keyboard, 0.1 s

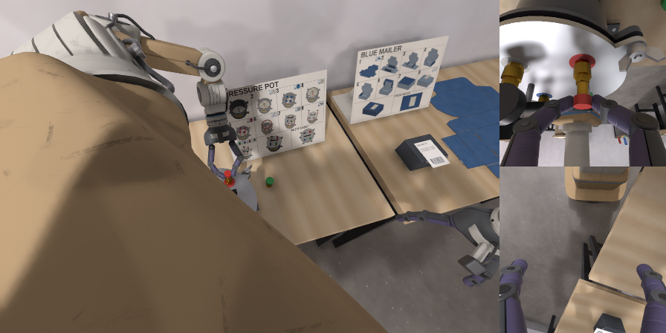R 369 454 76, 0 100 0, -57 0 82, 126, tips 0 -74 146, 0 74 147. L -69 581 310, 15 75 -65, 97 1 24, 14, tips 0 16 145, 0 -15 146. Base. Head 55 60. Camera 792, 0 87 50, 100 0 0

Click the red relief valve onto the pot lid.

L> x14 thumb 0 11 7 index 0 -16 12
